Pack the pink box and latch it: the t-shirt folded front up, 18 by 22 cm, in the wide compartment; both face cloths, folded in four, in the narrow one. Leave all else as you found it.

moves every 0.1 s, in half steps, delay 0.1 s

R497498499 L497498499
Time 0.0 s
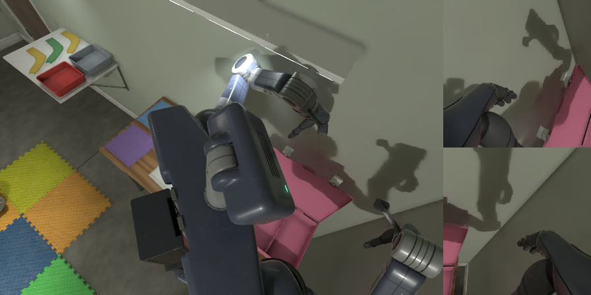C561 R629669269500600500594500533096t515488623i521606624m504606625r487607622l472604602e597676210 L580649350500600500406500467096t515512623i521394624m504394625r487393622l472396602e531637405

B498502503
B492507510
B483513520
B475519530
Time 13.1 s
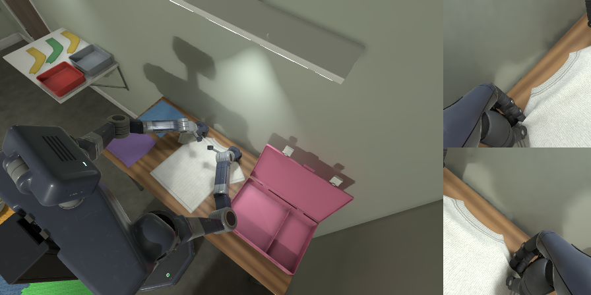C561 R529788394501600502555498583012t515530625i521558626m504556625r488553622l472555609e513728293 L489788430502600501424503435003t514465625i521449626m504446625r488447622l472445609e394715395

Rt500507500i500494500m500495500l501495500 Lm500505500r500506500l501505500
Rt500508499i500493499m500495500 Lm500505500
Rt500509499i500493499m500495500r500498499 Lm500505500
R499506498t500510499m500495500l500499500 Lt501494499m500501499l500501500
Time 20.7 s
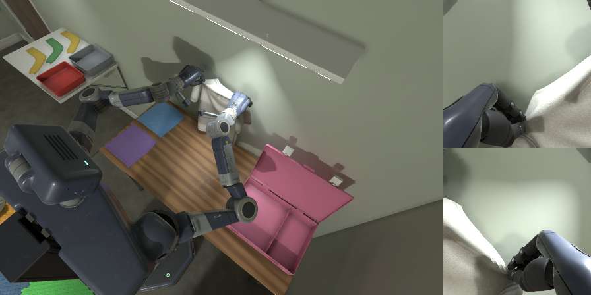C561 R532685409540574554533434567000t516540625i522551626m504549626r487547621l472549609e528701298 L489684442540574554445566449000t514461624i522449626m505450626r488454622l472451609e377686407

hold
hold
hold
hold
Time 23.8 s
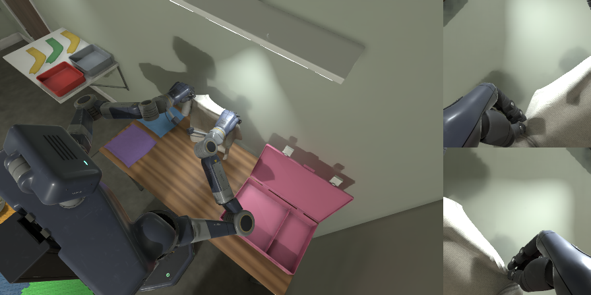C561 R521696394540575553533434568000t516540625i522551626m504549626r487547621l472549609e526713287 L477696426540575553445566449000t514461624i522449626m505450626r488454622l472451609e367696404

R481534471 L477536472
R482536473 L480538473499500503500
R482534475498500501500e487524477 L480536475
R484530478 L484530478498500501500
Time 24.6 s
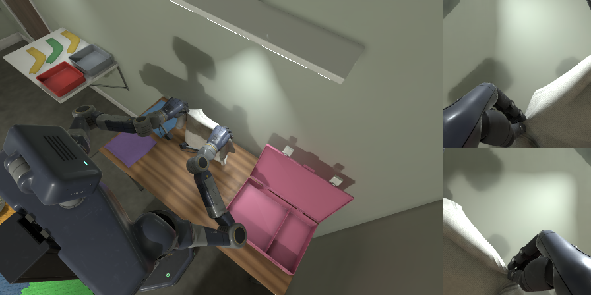C561 R514710384538576552534436569000t516540625i522551626m504549626r487547621l472549609e521724278 L470710417539576552444564448000t514461624i522449626m506450626r488454622l472451609e361706399

hold
hold
hold
hold
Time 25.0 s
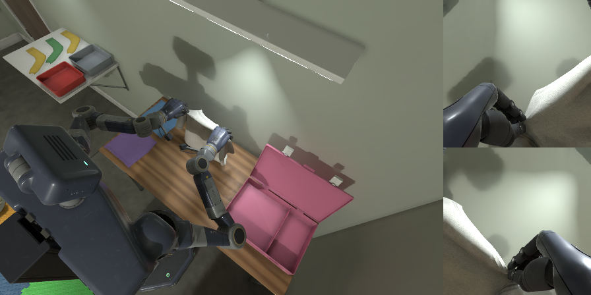C561 R514711384538577552534436569000t516540625i522551626m504549626r487547621l472549609e520724277 L470711417539576552444564448000t514461624i522449626m506450626r488454622l472451609e361707399

hold
hold
hold
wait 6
Le503522490
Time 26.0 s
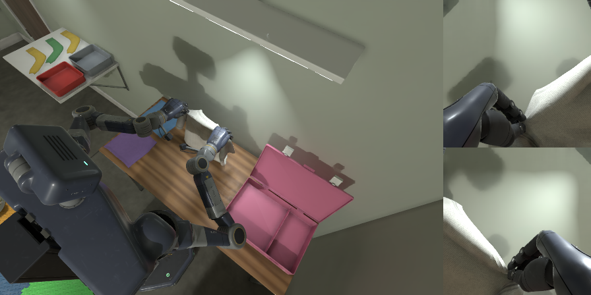C561 R514711384538577552534436569000t516540625i522551626m504549626r487547621l472549609e520724277 L470710417539576552444564448000t514461624i522449626m506450626r488454622l472451609e361706399

Le509554473
Le514572463
Le519572459
Le522568456
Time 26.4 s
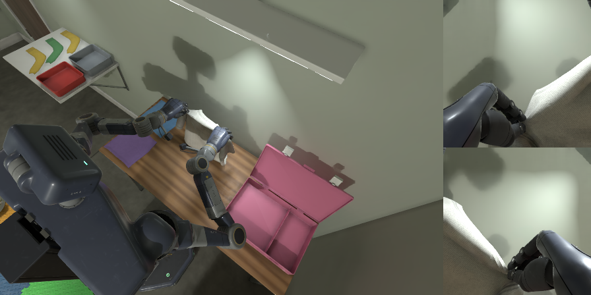C561 R514711384538577552534436569000t516540625i522551626m504549626r487547621l472549609e520724277 L470710417539576552444564448000t514461624i522449626m506450626r488454622l472451609e363716394

Le525562452
Le527558452
Le529552451
Le531548450
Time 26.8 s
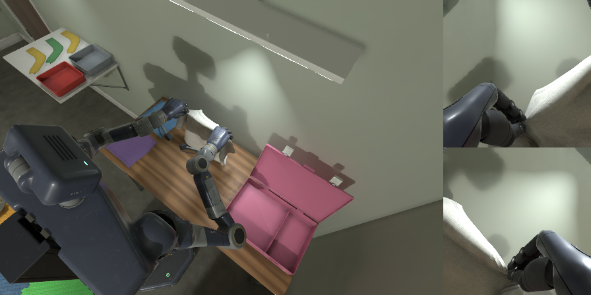C561 R514711384538577552534436569000t516540625i522551626m504549626r487547621l472549609e520724277 L470710417539576552444564448000t514461624i522449626m506450626r488454622l472451609e368730384

Le533542450
Le532536452
Le532532454
Le528526460
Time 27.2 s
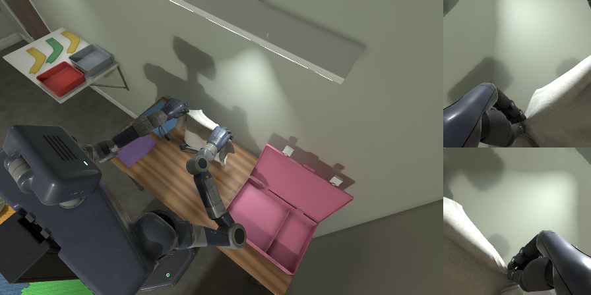C561 R514711384538577552534436569000t516540625i522551626m504549626r487547621l472549609e520724277 L470710417539576552444564448000t514461624i522449626m506450626r488454622l472451609e375739374

R497498499e481522507
Re457544511
Re447550513
Re445546513 L497500499
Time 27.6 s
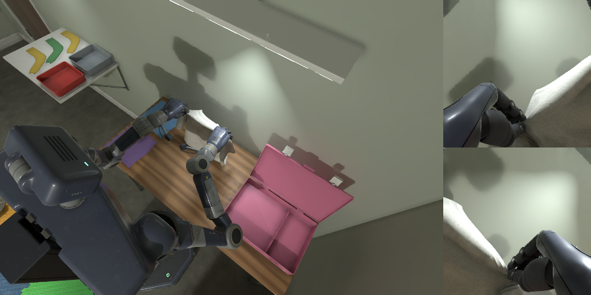C561 R514711384538577552534436569000t516540625i522551626m504549626r487547621l472549609e516729279 L470710417539576552444564448000t514461624i522449626m506450626r488454622l472451609e379743369

Re445542513
Re446536515
Re446532515
R499500496e455524510 L497500497
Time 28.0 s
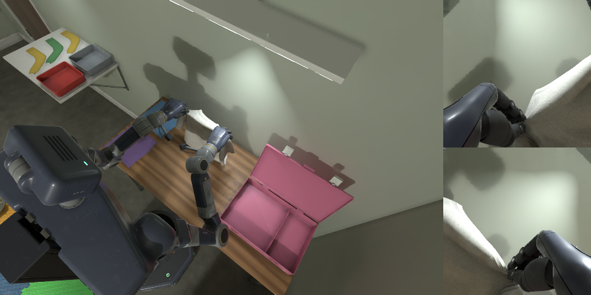C561 R514711384538577552534436569000t516540625i522551626m504549626r487547621l472549609e504738281 L470711417539576552444564448000t514461624i522449626m506450626r488454622l472451609e378743368

R496504495 L496502495
R492510490 L492508490
R488518483498500501500 L488516483499500503500
R483524476 L483524476
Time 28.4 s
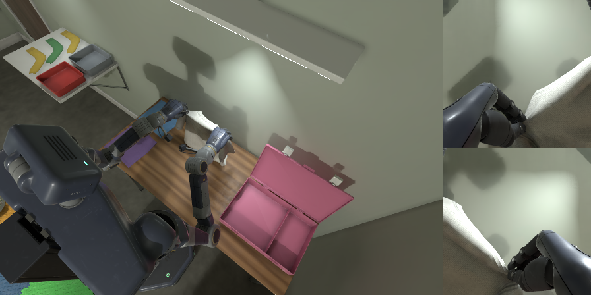C561 R513712383538577552534436569000t516540625i522551626m504549626r487547621l472549609e497742281 L469712416539576552444564448000t514461624i522449626m506450626r488454622l472451609e378744366

R478532470498500501500 L479532471498502501500
R475538467496500501500 L477538466498502501500
R474540465 L474542465499500503500
R474542465496500501500 L474544465497500503500
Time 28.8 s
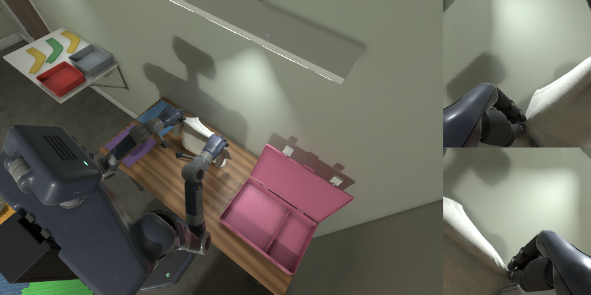C561 R509719377537578550535438571000t516540625i522551626m504549626r487547621l472549609e487748275 L465719410538578550443563447000t514461624i522449626m506450626r488454622l472451609e375748354

R474544465496498501500 L474542465497500503500
R474542465 L474542465497500503500
R474540465499500503500 L472542465
R474542465497500503500 L472542465499502503500
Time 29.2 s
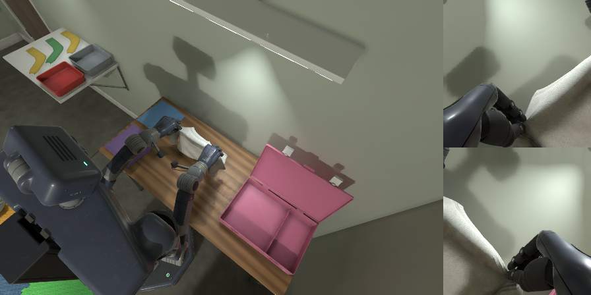C561 R503729370536579549535440572000t516540625i522551626m504549626r487547621l472549609e461751266 L460729403536579549441560446000t514461624i522449626m506450626r488454622l472451609e374751329

R472542465 L473544467
R472542465496500501500 L473544467497500503500
R474544465496500501500 L472544465
R474544465496500501500e452468449 L474542463497500503500
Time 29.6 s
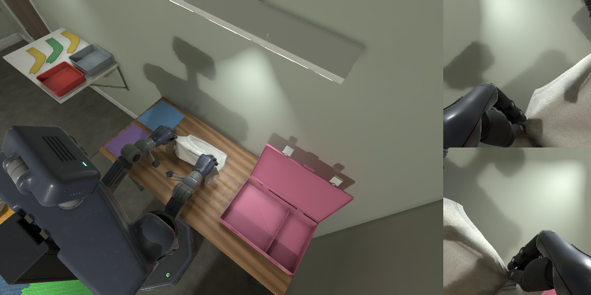C561 R497738362535581547536442573000t516540625i522551626m504549626r487547621l472549609e435745259 L454738395535581547440558445000t514461624i522449626m506450626r488454622l472451609e375746303

R472544465496500501500 L474542463
R474542465496498501500 L474542465499502503500
R474544465 L475544467497502503500
R474544465496500501500 L475544467
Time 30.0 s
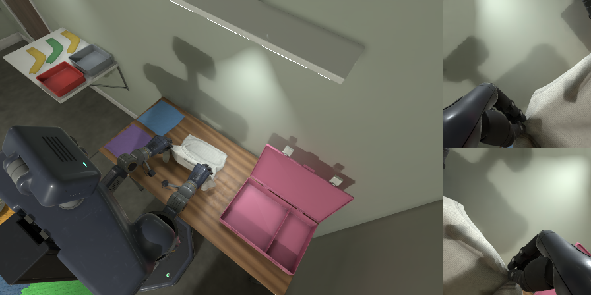C561 R492748354534583545536444575000t516540625i522551626m504549626r487547621l472549609e425738248 L448748387534582546438556445000t514461624i522449626m506450626r488454622l472451609e369738290

R474544465 L475544467496500501500
R475542467496500501500 L475542467497500503500
R475542467 L475540467
R478538470497500503500 L476536468499500503500
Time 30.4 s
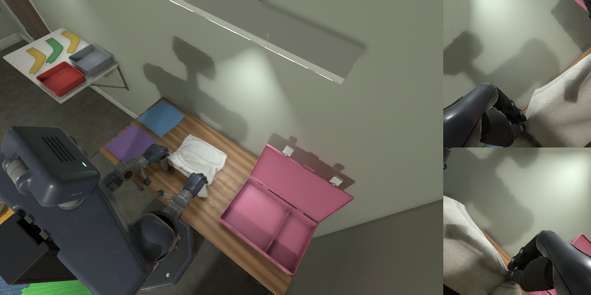C561 R486757347533584544536446576000t516540625i522551626m504549626r487547621l472549609e420729239 L443757380533584544437554444000t514461624i522449626m505450626r488454622l472451609e361731283

R483530476 L480530473
R488522483498500501500 L485524482499500503500
R490514489 L492516490
R495510493 L496508495498502501500
